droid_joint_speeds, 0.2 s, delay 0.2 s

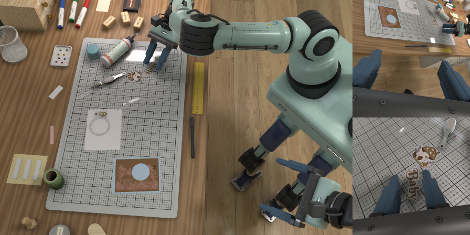R joints 20 63 -79 108 111 107 28, 236 -510 779, 75 25 -61, 31 -95 0, 37. L joints -3 6 -1 118 49 49 91, 337 40 1011, 17 -81 -56, -84 -41 35, 94. Torso joints 288. Camera 661 51 1771, -31 -32 -89, -75 66 3

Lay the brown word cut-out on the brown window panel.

[0.04, -0.13, 0.16, -0.02, -0.09, -0.16, -0.05, 0.61, -0.01, -0.02, 0.01, -0.02, -0.02, 0.01, 0.04, 0.00, -0.008]
